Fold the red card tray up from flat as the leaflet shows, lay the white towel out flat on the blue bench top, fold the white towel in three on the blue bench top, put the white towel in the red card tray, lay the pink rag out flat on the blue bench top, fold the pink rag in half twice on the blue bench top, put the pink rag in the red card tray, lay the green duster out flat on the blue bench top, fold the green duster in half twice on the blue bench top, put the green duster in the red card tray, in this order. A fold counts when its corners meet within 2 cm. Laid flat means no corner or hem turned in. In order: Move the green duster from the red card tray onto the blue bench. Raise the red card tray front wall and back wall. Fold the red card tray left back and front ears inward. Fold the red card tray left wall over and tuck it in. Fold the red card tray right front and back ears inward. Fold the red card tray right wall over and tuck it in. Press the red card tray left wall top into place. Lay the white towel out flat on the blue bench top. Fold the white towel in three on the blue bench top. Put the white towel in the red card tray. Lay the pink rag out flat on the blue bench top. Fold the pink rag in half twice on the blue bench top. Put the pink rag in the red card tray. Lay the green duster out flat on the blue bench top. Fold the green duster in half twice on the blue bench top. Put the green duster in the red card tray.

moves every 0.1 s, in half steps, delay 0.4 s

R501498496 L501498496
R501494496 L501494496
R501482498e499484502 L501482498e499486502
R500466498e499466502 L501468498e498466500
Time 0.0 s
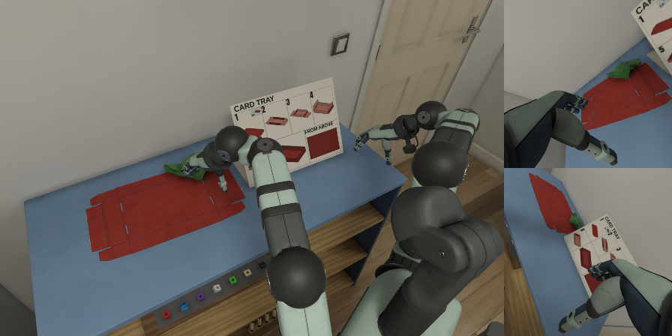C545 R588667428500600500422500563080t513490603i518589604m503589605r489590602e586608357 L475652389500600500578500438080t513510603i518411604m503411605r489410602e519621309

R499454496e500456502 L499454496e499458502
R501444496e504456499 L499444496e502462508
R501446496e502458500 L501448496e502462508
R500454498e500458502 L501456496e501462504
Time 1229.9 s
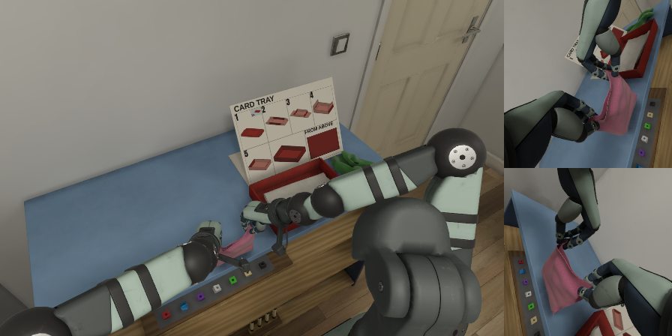C545 R501676370488599508416486553000t513537602i516549605m503549605r489543602e589597352 L480676358499599513503513401000t513467603i520456605m503456605r489461602e439607277

R503478495 L501478496
R503480495 L502480493
R503486495 L501486496
hold
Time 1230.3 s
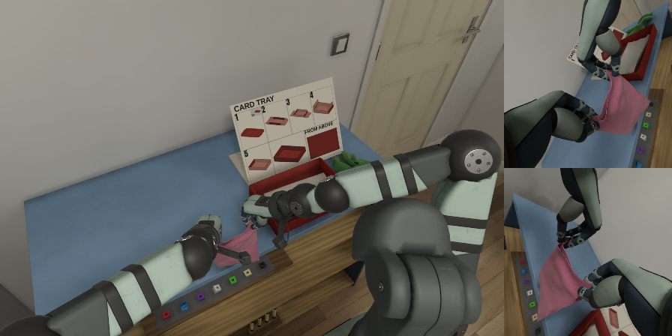C545 R502671369489599507416487553000t513537602i516549605m503549605r489543602e591595349 L480670357500599512503512401000t513467603i520456605m503456605r489461602e440605275

hold
hold
R502500500
hold
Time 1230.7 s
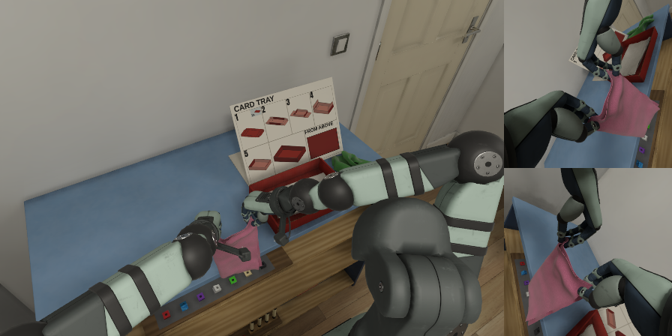C545 R502667368489599507416487553000t514537602i516549605m503549605r489543602e593595348 L480667356500599512503512401000t513467603i520456605m503456605r489461602e441605273

hold
hold
hold
hold
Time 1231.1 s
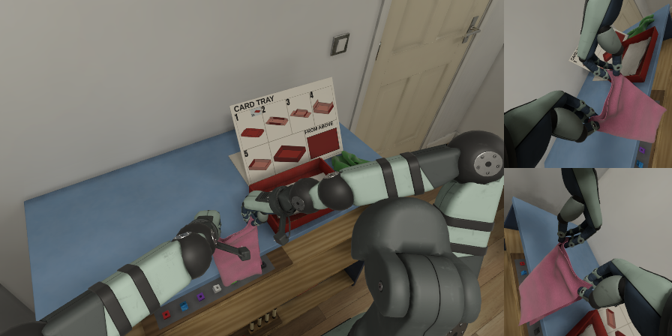C545 R502667368489599507416487553000t514538602i516549605m503549605r489543602e593595348 L480667356500599512503512401000t513467603i520456605m503456605r489461602e441605273

hold
hold
hold
hold
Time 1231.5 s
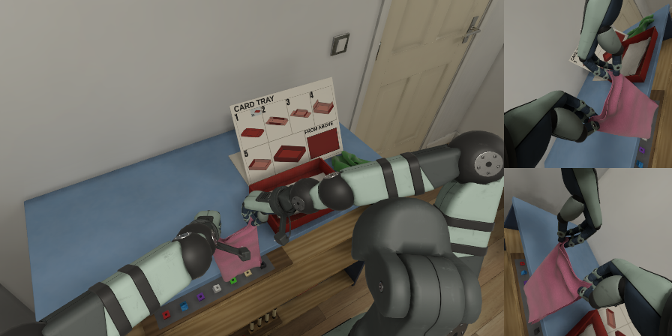C545 R502667368489599507416487553000t514538602i516549605m503548605r489543602e593595348 L480667356500599512503512401000t513467603i520456605m503456605r489461602e441605273

hold
hold
hold
hold
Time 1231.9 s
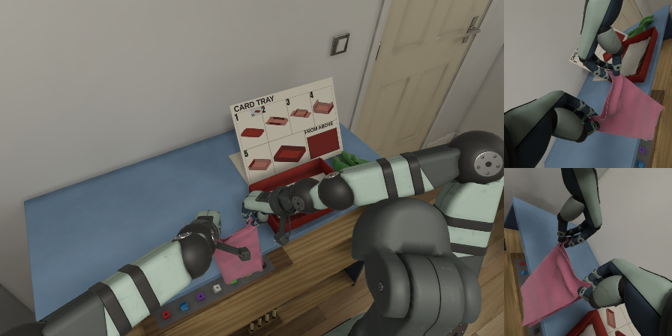C545 R502667368489599507416487553000t514538602i516549605m503547605r489543602e593595348 L480667356500599512503512401000t513467603i520456605m503456605r489461602e441605273

hold
hold
hold
hold
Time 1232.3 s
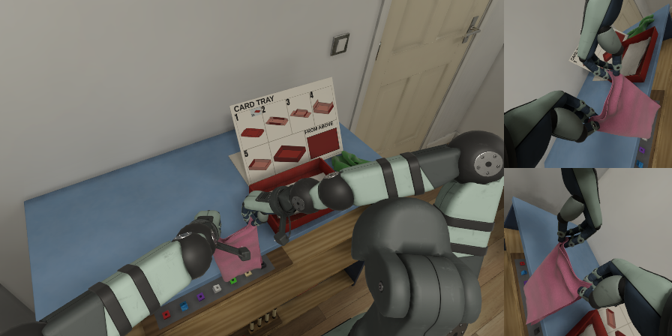C545 R502667368489599507416487553000t514538602i516549605m503547605r489543602e593595348 L480667356500599512503512401000t513467603i520456605m503456605r489461602e441605273

hold
hold
hold
hold
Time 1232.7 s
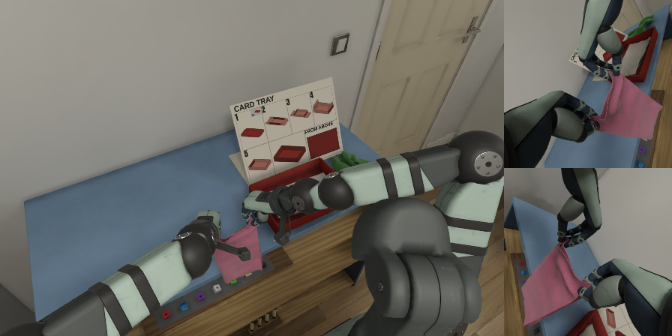C545 R502667368489599507416487553000t514538602i516549605m503547605r489543602e593595348 L480667356500599512503512401000t513467603i520456605m503456605r489461602e441605273

hold
hold
hold
hold
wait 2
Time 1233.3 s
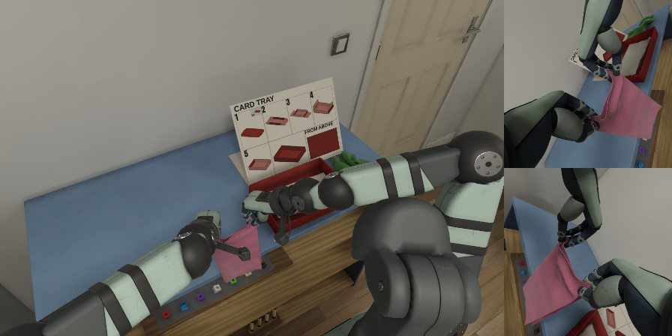C545 R502667368489599507416487553000t514538602i516549605m503547605r489543602e593595348 L480667356500599512503512401000t513467603i520456605m503456605r489461602e441605273

R500512500 L500512500e492510510
R499526502 L498524500
R497532503e485514524 L496528501
R497530503 L494530501
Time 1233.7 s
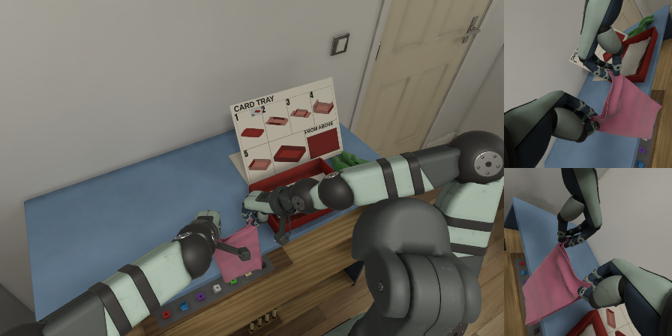C545 R502667368489599507416487553000t514538602i516549605m503547605r489543602e593595348 L480667356500599512503512401000t513467603i520456605m503456605r489461602e441605273

R498530500 L496528501
R496530501 L496524501
R491522513 L492518510
R485514524 L487514522
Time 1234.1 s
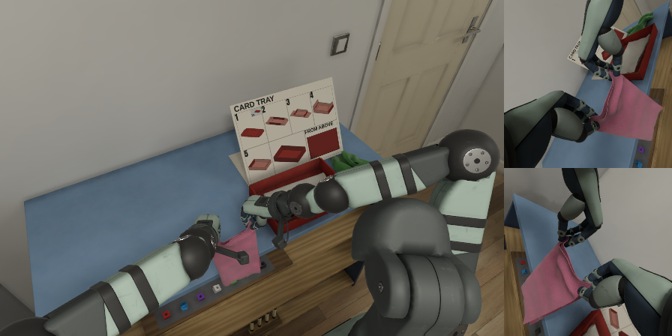C545 R501674369489599507416487553000t514538602i516549605m503547605r489543602e590597352 L479673357500599512503512401000t513467603i520456605m503456605r489461602e439607276

R483510529498500499500 L485510531
R483510531 L483510531498500500500
R485510531 L485510529
R485508531500500500500 L485512529
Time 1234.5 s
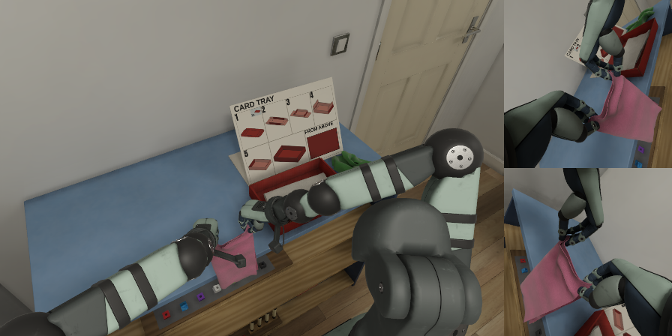C545 R499679372489599507416487553000t514538602i516549605m503547605r489543602e586599355 L477677360500599512503512401000t513467603i520456605m503456605r489461602e438610279

R485510531500500498500 L484514533498500500500
R484514533 L483518537
R480518536500500498500 L481518540498500500500
R478520536499500496500 L481516540498500500500
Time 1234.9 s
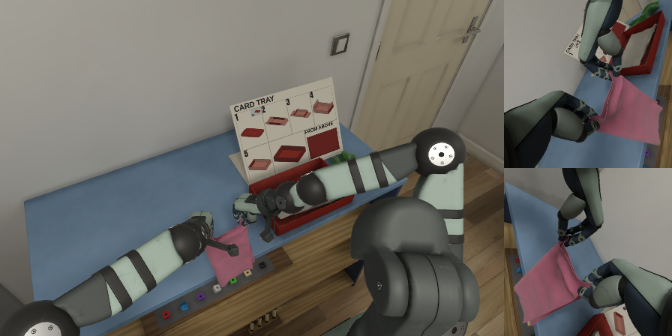C545 R495681379490599506416489553000t514538602i516549605m503547605r489543602e582602359 L473680367499599511503511401000t513467603i520456605m503456605r489461602e437612283

R478520536 L481516538496500499500e500522531
R480518536498500499500 L480516536
R484516533 L484514533498500500500
R487514532500500498500 L485514531
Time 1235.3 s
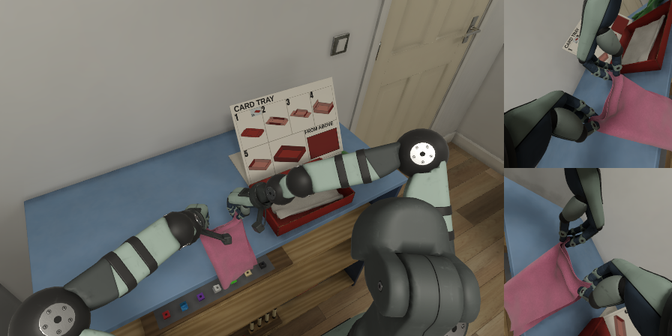C545 R490685387493600505416491553000t514538602i516549605m503547605r489543602e576606362 L468684376499600508503508400000t513466603i520456605m503456605r489461602e438615290

R487514530 L485514531498500500500
R485514529500500498500 L484514533
R484514527 L484514533
R484514527500500498500 L483514529498500500500
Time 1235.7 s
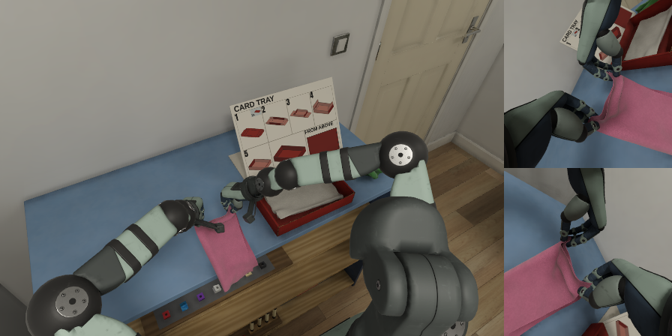C545 R486689395495600503416494553000t514538602i516549605m503547605r489543602e571610365 L464688384500600506503506400000t513466603i520456605m503456605r489461602e439619295

R485514529 L485514529
R485514531 L485514529
R485514531500500498500 L484514527498500500500
R485516531 L486514526
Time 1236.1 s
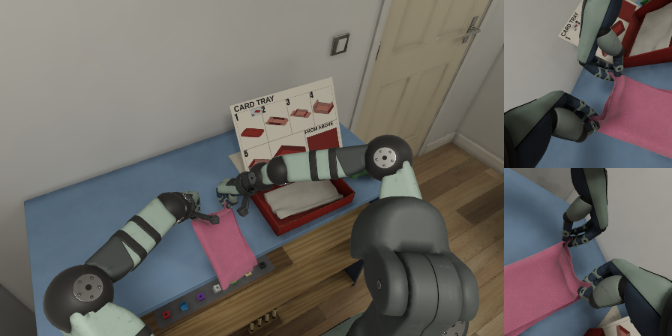C545 R482693402496600503415495553000t514538602i516549605m503547605r489543602e566614367 L460691391500600504503504400000t513466603i520456605m503456605r489461602e441622301

R485516529 L486514526
R486514528500500500500 L486516526
R487514530 L486516528498500500500
R486516528498500499500 L488516528
